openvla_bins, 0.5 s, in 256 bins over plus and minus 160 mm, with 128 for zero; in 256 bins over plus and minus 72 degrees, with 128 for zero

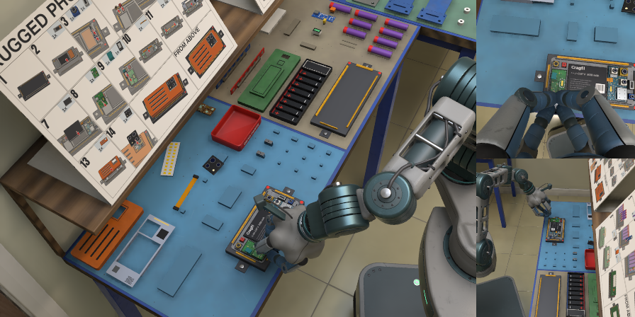R 66 177 1090, -39 36 85, 87 -15 46, 4, tips 0 -9 158, 11 0 158, 0 15 158, -14 0 158. Base. Camera 1061, -8 -58 -81

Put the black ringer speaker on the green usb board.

110 129 144 129 134 136 0 128 128 128 128 128 128 128 128 128 128 128 128 128 128 128
